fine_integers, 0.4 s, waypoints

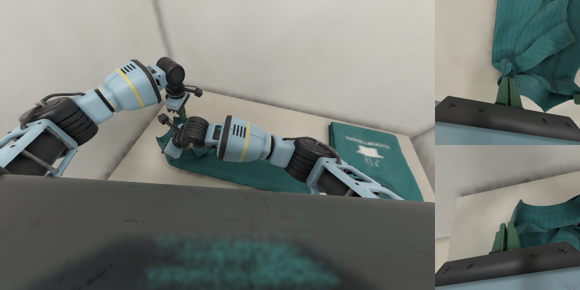R 419 225 894, 16 68 -72, 97 -22 1, 4. L 582 188 893, 0 1 -100, -98 22 0, 2. Base. Camera 141 5 1373, 53 4 -85, 7 -100 0
41889,22457,89439,-19890,-15894,-8201,445,58169,18795,89254,-19619,24523,89,179,0,0,0

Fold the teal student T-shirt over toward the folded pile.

41180,18963,92780,-19880,-15898,-8155,643,57577,15427,92742,-19559,24446,303,0,-1,15,3
